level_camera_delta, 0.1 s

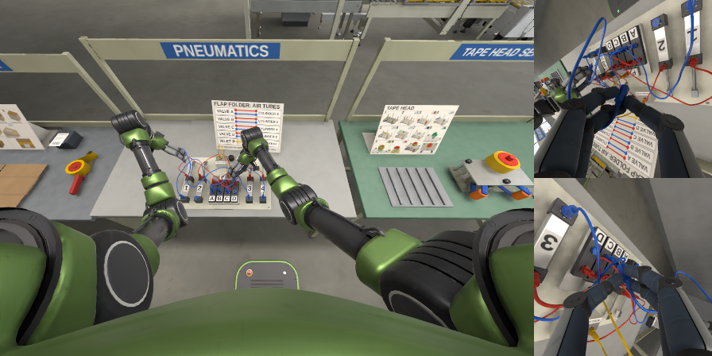R -156 756 449, -58 70 -42, -50 -71 -49, 2, tips 0 -8 144, 12 10 146, -12 12 147. L -383 651 485, 59 81 -2, -73 54 41, 0, tips 0 9 144, 12 -13 147, -12 -2 144. Base. Head 0 60. Camera 937, 0 87 50, 100 0 0

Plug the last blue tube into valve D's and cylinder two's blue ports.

R488523488520503505498t500515493i500488495m500486494 L493566457501500500500t500487494i500514494m500506497 B500500500
